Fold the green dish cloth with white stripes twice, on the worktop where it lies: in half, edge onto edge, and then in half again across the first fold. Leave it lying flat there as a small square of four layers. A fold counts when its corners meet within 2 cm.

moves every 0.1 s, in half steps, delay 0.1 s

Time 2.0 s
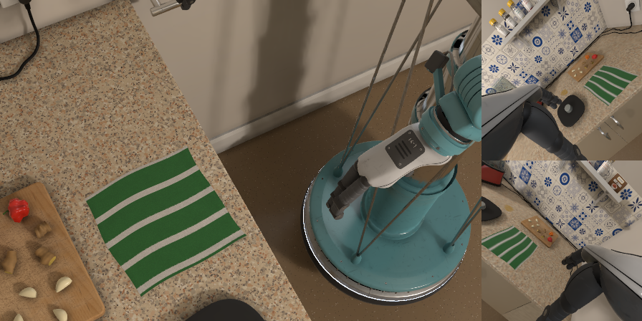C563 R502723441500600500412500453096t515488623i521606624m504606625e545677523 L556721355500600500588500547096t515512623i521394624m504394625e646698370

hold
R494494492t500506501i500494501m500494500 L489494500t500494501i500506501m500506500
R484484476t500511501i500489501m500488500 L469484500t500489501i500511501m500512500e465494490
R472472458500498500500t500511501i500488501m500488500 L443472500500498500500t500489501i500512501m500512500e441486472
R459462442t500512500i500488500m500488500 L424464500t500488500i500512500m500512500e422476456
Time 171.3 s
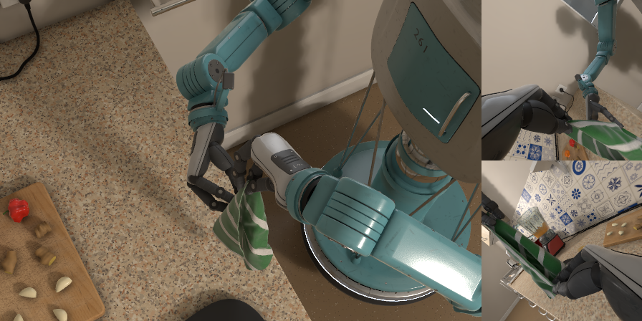C563 R513760366571518432430510430000t512540625i519549625m504549625e532772475 L514719356462592507543524413000t514461626i523451625m505450627e601714318

hold
hold
R499500501
R492498506501500501500 L494500497501494499500
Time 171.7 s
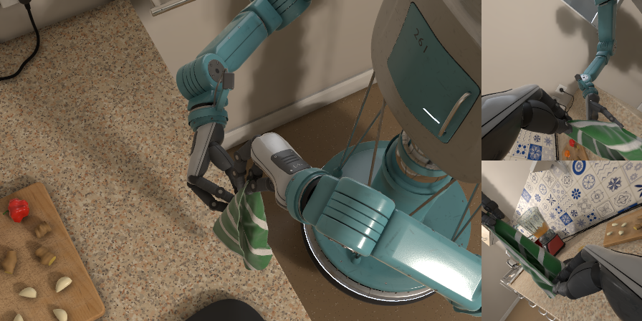C563 R513760366571518432430510430000t512540625i519549625m504549625e532772475 L514719356462592507543524413000t514461626i523451625m505450627e601714318

R484496510504502507500 L487500496501488496500
R473492516507502513500 L479500496504480493500
R466488520509502514500 L475500494504474490500
R462488521510504516500 L473502493506472489500
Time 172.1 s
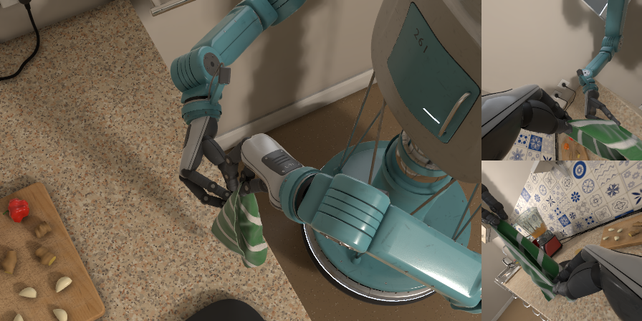C563 R508759369568526432428508431000t512540625i519549625m504549625e529769477 L511720355466594505555524420000t514461626i523451625m505450627e599712319

R462488521511504517500 L473502493507472490500e490480507
R462488521511504517500 L473502493508472492500
R463484520510504516500 L472504492508472492500
R462484518511504517500 L472506492508472492500
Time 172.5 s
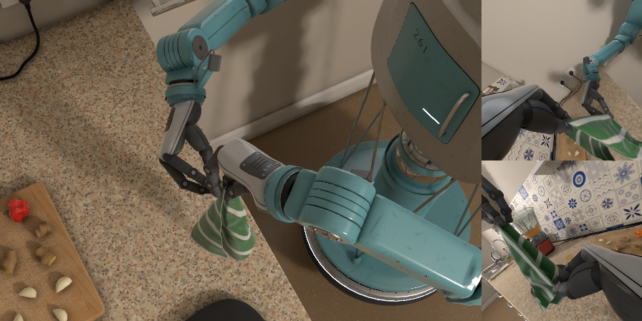C563 R500757373562539432425504434000t512540625i519549625m504549625e524764480 L505720353472596504572523434000t514461626i523451625m505450627e597709321

R462484518511506517500 L472506492508470492500
R462484518511506517500 L473506493510470493500
R462484518511504517500 L473508493510472493500
R463484517511504517500 L472510492511472494500
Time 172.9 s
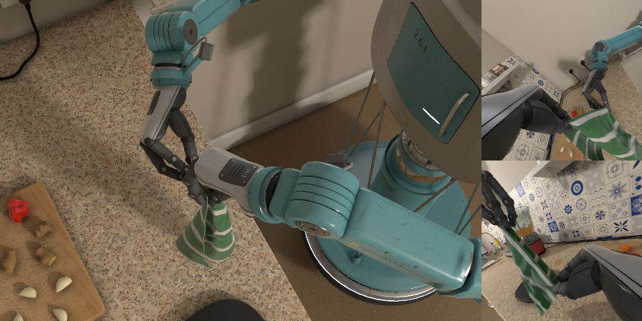C563 R491754377554551434423500437000t512540625i519549625m504549625e519759481 L500722352477597506585523453000t515461626i523451625m505450627e594708323

R463484517511506517500 L472512492511472494500
R463482514513508518500 L475512492511472494500
R462480513514506517500 L473512493510470496500
R462480513514506517500 L473514490511470497500
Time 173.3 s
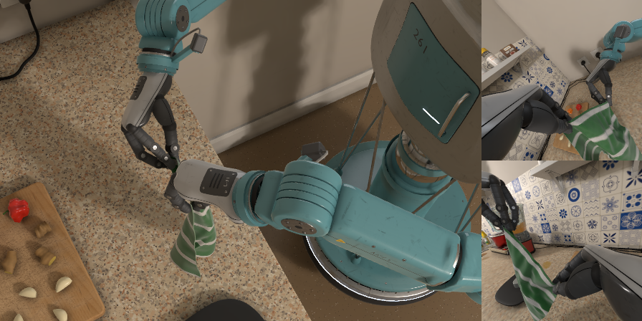C563 R483751380544563437420496440000t512540625i519549625m504549625e516753481 L494724350480597509594522473000t515461626i523451625m505450627e592708325

R462482513514508517500 L473516490511472497500
R463482511514508517500 L473518490511472497500
R462480510516508518500 L473518493513472499500
R462480507516508518500 L475520492513470499500
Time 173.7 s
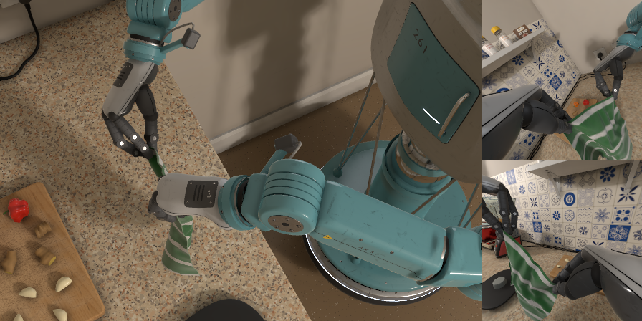C563 R474747382532575442418491444000t512540625i519549625m504549625e513746480 L488728348479597514597522495000t515461626i523451625m505450627e589709327

R462480504516510518500 L475520492511470500500e492500508
R462480504517510520500 L473522493513472501500e492500508
R462482504517510520500 L475522492513472501500
R463482500517510520500 L475526492513472501500
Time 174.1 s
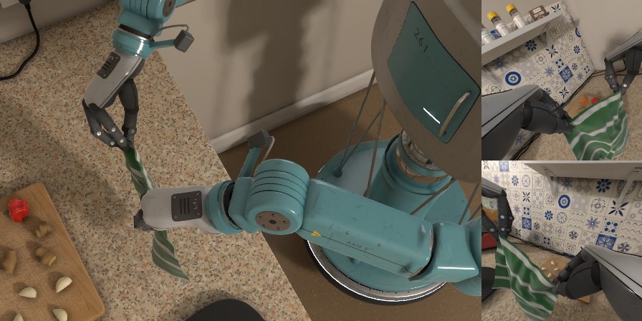C563 R466744384517584449416486448000t512540625i519549625m504549625e511739478 L483732346476595518596521518000t515461626i523451625m505450627e587709329

R463482497517510520500 L475526492511472503500
R463484494518510518500 L475528492511470503500
R466486494517512517500 L477526492511472506500
R476490493514510514500 L480522494510478504500
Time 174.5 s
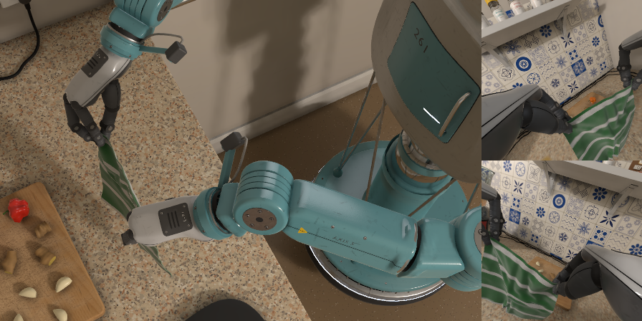C563 R457741383502591459414481452000t512540625i519549625m504549625e510732472 L477738345469593521590521539000t515461626i523451625m505450627e585712331

R484494496510506510500 L487516496506486503500
R492496497 L493508499501492501500
hold
hold
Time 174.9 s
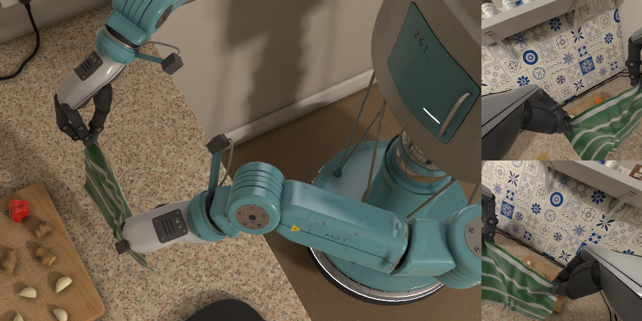C563 R455740382497593464414479454000t512540625i519549625m504549625e511729470 L475740344466592521586521546000t515461626i523451625m505450627e584713332

hold
hold
hold
hold
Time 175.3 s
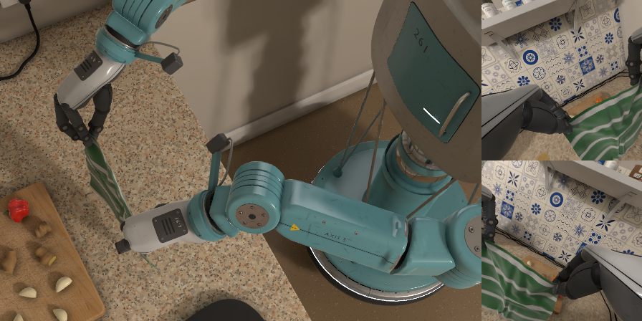C563 R455740382497593463414479454000t512540625i519549625m504549625e511729470 L475740344467592521586521546000t515461626i523451625m505450627e584713332

hold
hold
hold
hold
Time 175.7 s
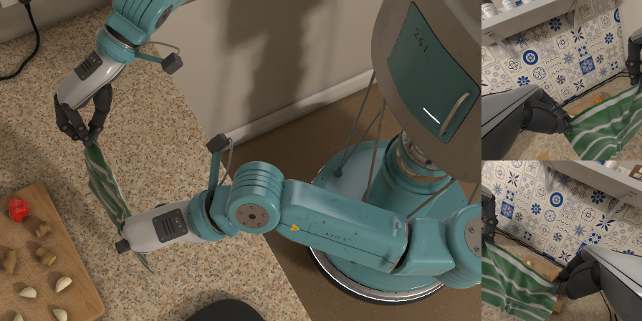C563 R455740382497593463414479454000t512540625i519549625m504549625e511729470 L475740344467592521586521546000t515461626i523451625m505450627e584713332

hold
hold
hold
hold
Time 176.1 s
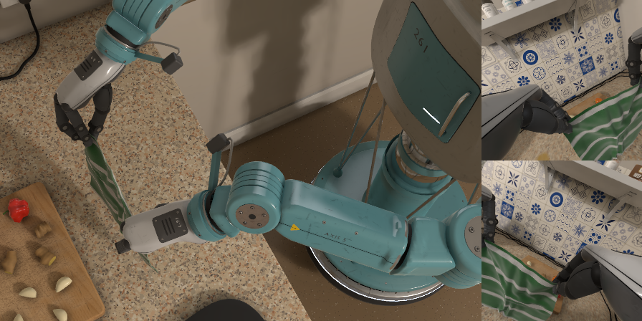C563 R455740382497593463414479454000t512540625i519549625m504549625e511729470 L475740344467592521586521546000t515461626i523451625m505450627e584713332

hold
hold
hold
hold
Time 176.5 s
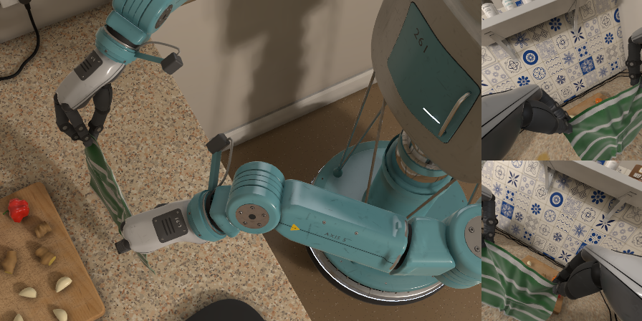C563 R455740382497593463414479454000t512540625i519549625m504549625e511729470 L475740344467592521586521546000t515461626i523451625m505450627e584713332

hold
hold
hold
hold
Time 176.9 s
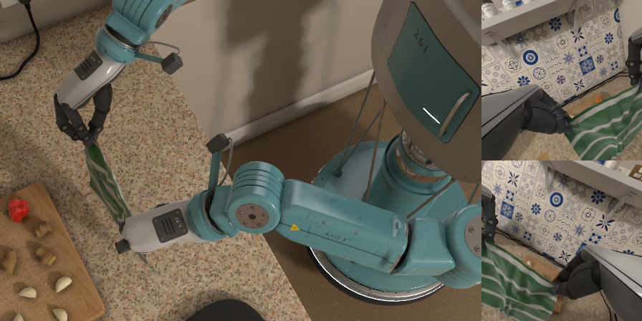C563 R455740382497593463414479454000t512540625i519549625m504549625e511729470 L475740344467592521586521546000t515461626i523451625m505450627e584713332

hold
hold
hold
hold
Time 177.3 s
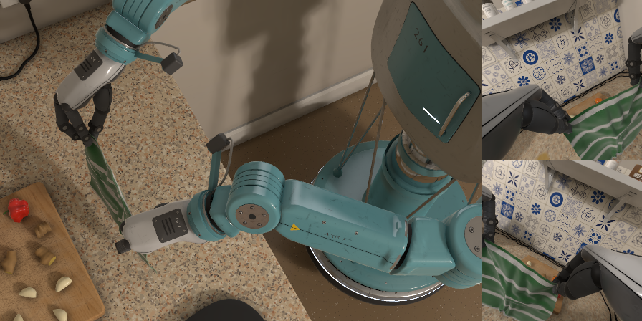C563 R455740382497593463414479454000t512540625i519549625m504549625e511729470 L475740344467592521586521546000t515461626i523451625m505450627e584713332

hold
hold
hold
hold
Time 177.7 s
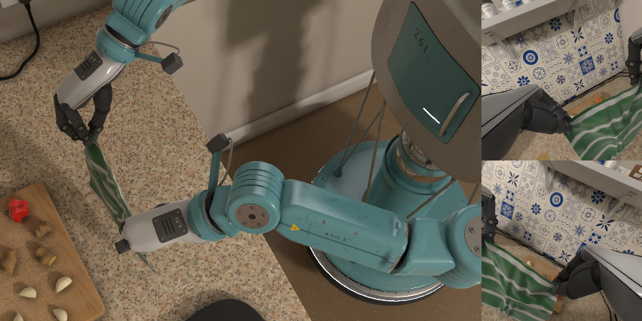C563 R455740382497593463414479454000t512540625i519549625m504549625e511729470 L475740344467592521586521546000t515461626i523451625m505450627e584713332

hold
hold
hold
hold
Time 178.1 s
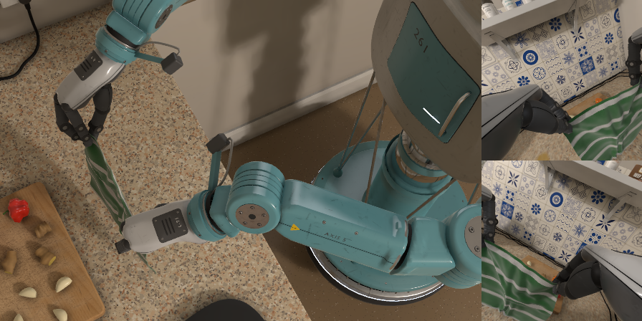C563 R455740382497593463414479454000t512540625i519549625m504549625e511729470 L475740344467592521586521546000t515461626i523451625m505450627e584713332

hold
hold
hold
hold
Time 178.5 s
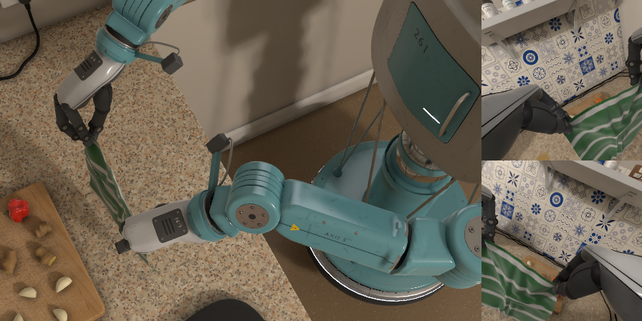C563 R455740382497593463414479454000t512540625i519549625m504549625e511729470 L475740344467592521586521546000t515461626i523451625m505450627e584713332

hold
hold
hold
hold
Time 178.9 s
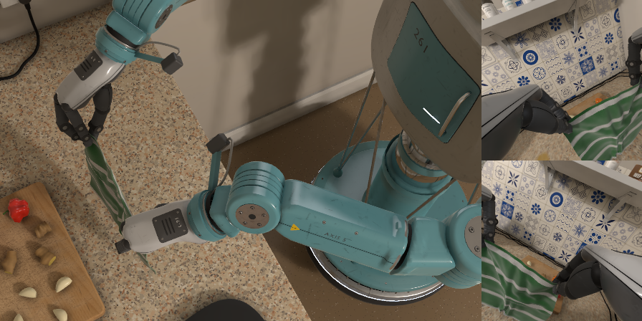C563 R455740382497593463414479454000t512540625i519549625m504549625e511729470 L475740344467592521586521546000t515461626i523451625m505450627e584713332

hold
hold
hold
hold
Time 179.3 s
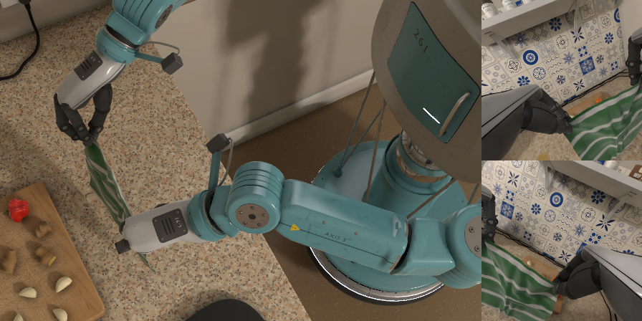C563 R455740382497593463414479454000t512540625i519549625m504549625e511729470 L475740344467592521586521546000t515461626i523451625m505450627e584713332

hold
hold
hold
hold
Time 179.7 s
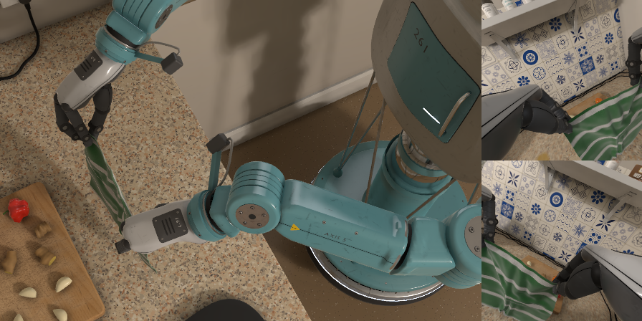C563 R455740382497593463414479454000t512540625i519549625m504549625e511729470 L475740344467592521586521546000t515461626i523451625m505450627e584713332

hold
hold
hold
hold
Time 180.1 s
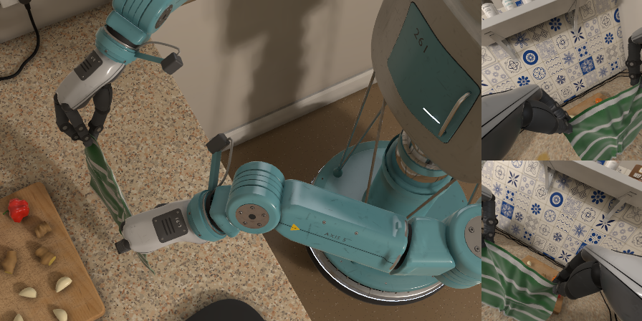C563 R455740382497593463414479454000t512540625i519549625m504549625e511729470 L475740344467592521586521546000t515461626i523451625m505450627e584713332

hold
hold
hold
hold
